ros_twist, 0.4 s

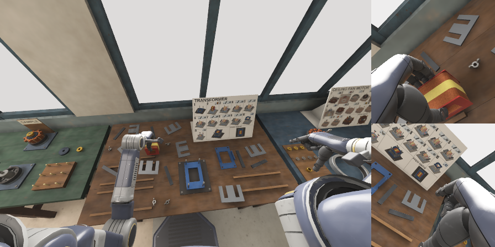R 285 -484 1101, 0 0 -100, 100 8 0, 72, tips 15 -12 123, 15 105 124, 6 43 74, -10 40 66, -21 39 60. L 511 153 903, 0 0 -100, -100 5 0, 49, tips 16 -15 125, 20 -79 126, 4 -79 126, -13 -79 121, -27 -73 109. Base. Camera 112 -9 1539, 65 -7 -76, -10 -99 0

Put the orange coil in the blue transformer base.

right_twist: {linear: {x: -0.001, y: 0.000, z: 0.000}, angular: {x: 0.00, y: 0.00, z: 0.00}}
right_gripper: {position: 0.071}
right_thumb: {thumb_x: 0.000, thumb_y: 0.000, thumb_z: 0.000}
right_index: {index_x: 0.000, index_y: 0.000, index_z: 0.000}
right_middle: {middle_x: 0.000, middle_y: 0.000, middle_z: 0.000}
right_ring: {ring_x: 0.000, ring_y: 0.000, ring_z: 0.000}
right_little: {little_x: 0.000, little_y: 0.000, little_z: 0.000}
left_twist: {linear: {x: -0.046, y: -0.062, z: 0.071}, angular: {x: 0.00, y: 0.00, z: -0.47}}
left_gripper: {position: 0.035}
left_thumb: {thumb_x: 0.000, thumb_y: 0.000, thumb_z: 0.000}
left_index: {index_x: 0.000, index_y: 0.000, index_z: 0.000}
left_middle: {middle_x: 0.000, middle_y: 0.000, middle_z: 0.000}
left_ring: {ring_x: 0.000, ring_y: 0.002, ring_z: -0.001}
left_little: {little_x: 0.000, little_y: 0.000, little_z: 0.000}
cmd_vel: {linear: {x: 0.000, y: 0.000}, angular: {z: 0.000}}
